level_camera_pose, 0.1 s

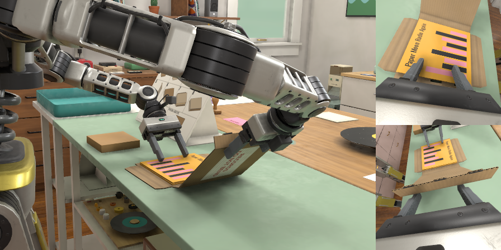R 135 272 920, -41 67 62, 84 0 55, 90. L -35 376 1206, 41 67 -62, -83 0 -55, 70. Base. Camera 402, 0 23 97, 100 -2 0
R534568480459567562584500555090 L491594552541567438417500445070 B500500500

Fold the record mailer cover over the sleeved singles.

R530562488458564564584500555090 L491597552540568439416500445070
